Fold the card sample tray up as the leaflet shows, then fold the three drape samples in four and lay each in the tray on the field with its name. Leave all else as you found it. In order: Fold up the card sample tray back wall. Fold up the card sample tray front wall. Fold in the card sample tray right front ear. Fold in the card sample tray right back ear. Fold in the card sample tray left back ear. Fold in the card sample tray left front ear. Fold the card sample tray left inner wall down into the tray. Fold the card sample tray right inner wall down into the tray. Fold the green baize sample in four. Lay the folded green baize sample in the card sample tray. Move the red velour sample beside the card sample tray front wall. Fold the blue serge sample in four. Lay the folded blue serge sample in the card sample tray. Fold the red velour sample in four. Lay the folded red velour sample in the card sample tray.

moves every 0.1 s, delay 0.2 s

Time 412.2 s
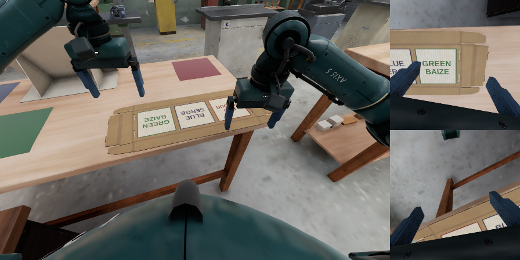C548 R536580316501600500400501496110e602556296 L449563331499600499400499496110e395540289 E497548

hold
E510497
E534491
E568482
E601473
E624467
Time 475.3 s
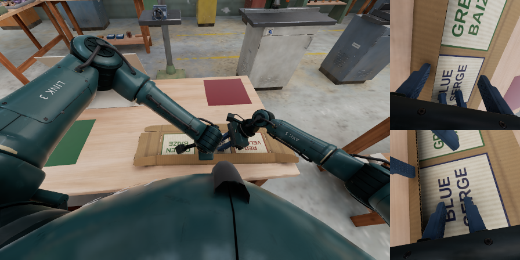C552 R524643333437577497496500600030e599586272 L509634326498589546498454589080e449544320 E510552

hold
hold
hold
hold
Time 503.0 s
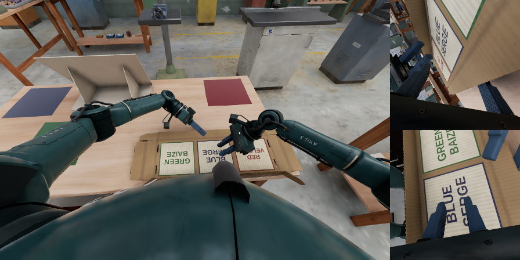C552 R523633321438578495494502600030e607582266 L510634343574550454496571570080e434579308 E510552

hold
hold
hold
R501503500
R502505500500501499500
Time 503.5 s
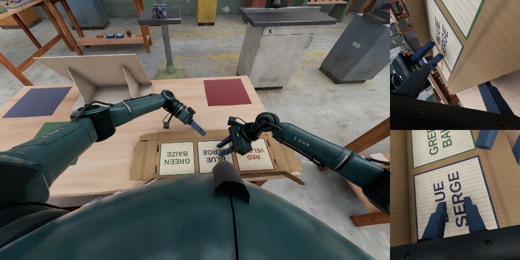C552 R524639323438578495494502600030e605584267 L510634343574549454496571570080e434579308 E510552

R502506500
R502506500501500499500
R501506500
R501505499 L500500499
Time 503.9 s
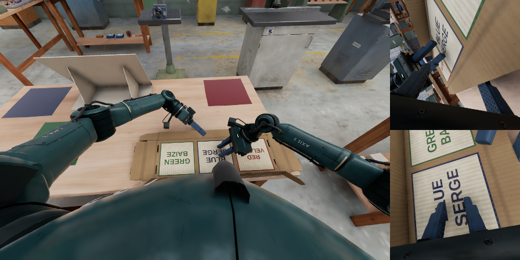C552 R524640323439579496495502600030e605584266 L510634343574549454496571570080e434579308 E510552

R501506499 L501499498
R501508500
R501509500 L501498498
R501510500 L501498497
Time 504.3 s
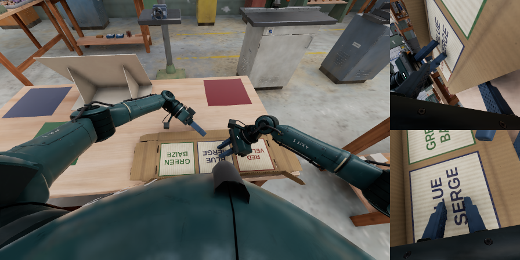C552 R525642323439579496494500600030e605585266 L510635343574550454496571570081e433579308 E510552

R501511499
R501512499 L501497497
R501514499 L501497496
R502515499
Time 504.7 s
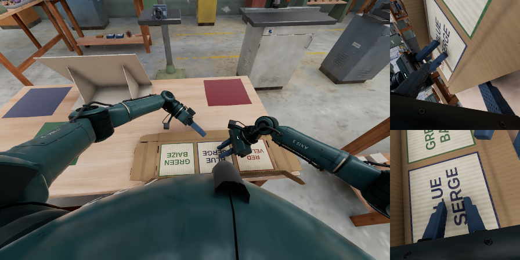C552 R525643323438578497494500600029e605585266 L510635343574550455495571571082e433579308 E510552

R502516499 L502497495
R502517499 L502497495
R502517499
hold
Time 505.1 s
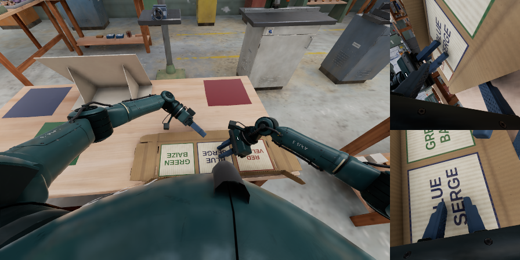C552 R525643323437578497494499600029e604586266 L510635343574551456495570571083e432579308 E510552

hold
hold
L501495495501502500500e493494502
L500493495504503502500
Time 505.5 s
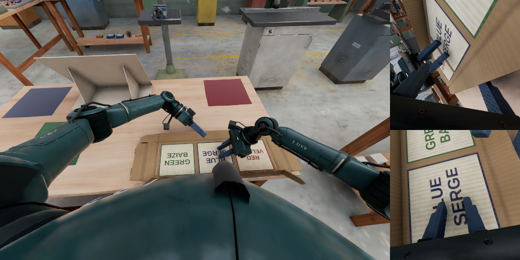C552 R525643323437578496494500600029e604586266 L510635342574551456495570571083e432579308 E510552

L501491494507504503500
L502491494508504504500
L502492494509505505500
L503493494510506506500
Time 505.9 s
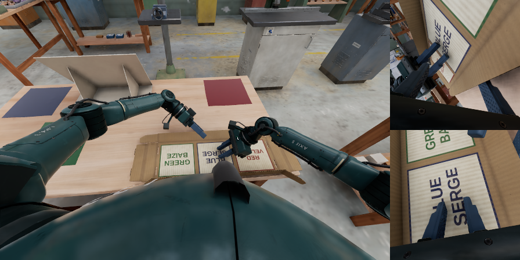C552 R524643323437578496494500600029e604586266 L509634341571556457494565576083e428576309 E510552

L503493493511505506500
L503493493511505505500
L503494493511505505500
L503495493511504506500
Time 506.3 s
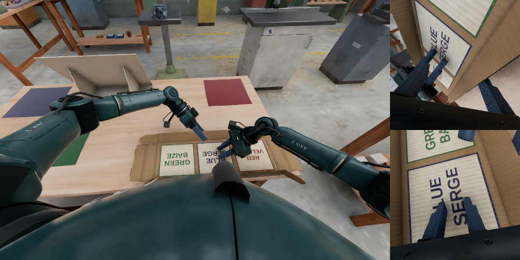C552 R525643323437578496494500600029e604586266 L510633339563568462493553585083e424572310 E510552

L504495492510504506500
L504496492510504506500
L504496491509504506500
L504497490509504506500e501483506
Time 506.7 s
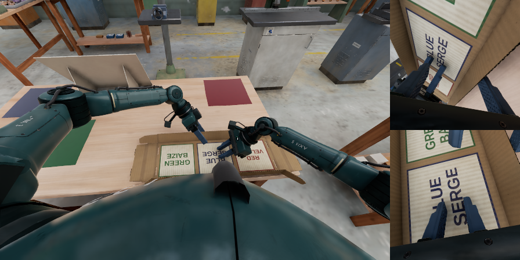C552 R525644323437578495494501600029e604586266 L510633337554579471493538592082e422567311 E510552

L504497490509504507500e503483506
L505498490508503507500e505487505
L505499490507503506500e507489505
L505500490507503506500
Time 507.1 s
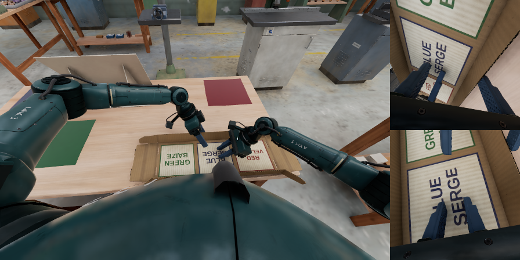C552 R525644323437578495494501600029e604586266 L510633335544588481493524597082e422561313 E510552

L505501490506503507500
L505501490506503507500
L504501491
L504500492500502501500
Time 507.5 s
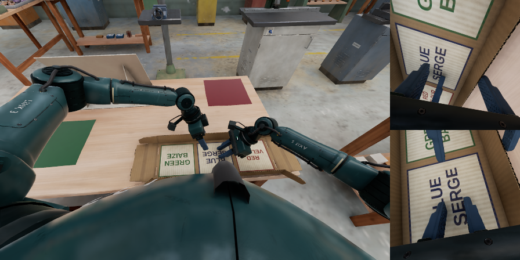C552 R525644323437578495494501600029e604586266 L511634333533594491493512599082e425556315 E510552

L504500494
hold
hold
L503500490499501501500
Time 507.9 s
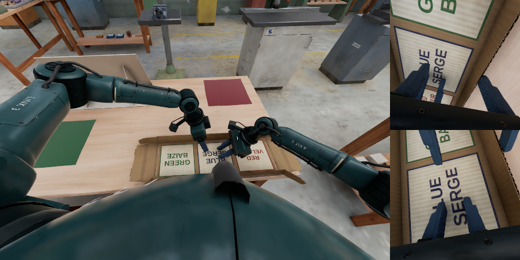C552 R525644323437578495494501600029e604586266 L511634332529596495493508599082e427555316 E510552

L502501487498501503500
L502501485497502504500
L502502486495502505500
L502503486495502505500
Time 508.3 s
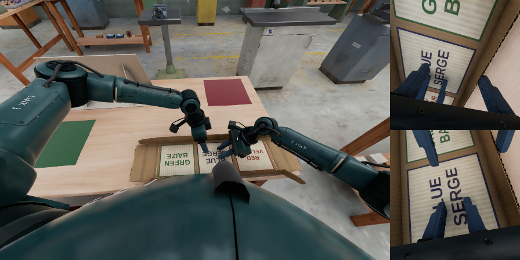C552 R524644323437578495494501600029e604586266 L511634330526596495492507599083e427554316 E510552

L502504487495501504500
L502505487494501504500
L502506487494501505500
L501507487494502505500
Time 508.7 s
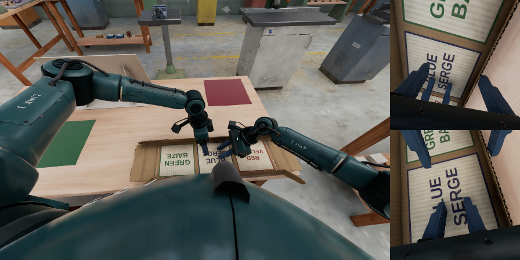C552 R525644323437578496494501600029e604586266 L511634328520598492493510599082e431554317 E510552

L502508487494502504500
L502509487494501504500
L502510488494501504500
L502510490494501504500
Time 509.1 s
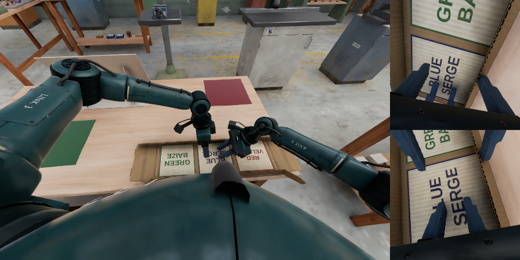C552 R525644323437578496494501600029e604586266 L511635325513598488494513599082e435554318 E510552

L502511491494501503500
L502513491494501502500
L502514490495501502500
hold
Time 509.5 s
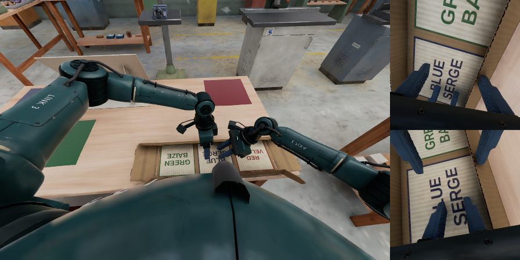C552 R525644324438578496494501600029e604586267 L512636324507599485493515599081e438555318 E510552

hold
L501512492
hold
hold
